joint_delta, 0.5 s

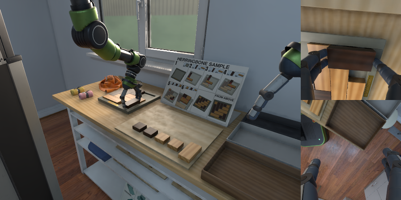R joints -13 60 15 9 -114 14, 659 -69 1074, 0 0 -100, 100 0 0, 126, tips 0 -75 146, 12 74 147, -12 74 147. L joints 63 4 65 -7 -106 -11, 213 510 825, 2 4 -100, -62 -79 -5, 91, tips 0 54 145, 12 -54 146, -12 -54 147. Torso joints 837. Base. Camera 384 -430 1269, -6 91 -42, 100 6 -1

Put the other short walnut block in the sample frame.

L502485518504517499485t500488500i500510500m500509501 B500500500
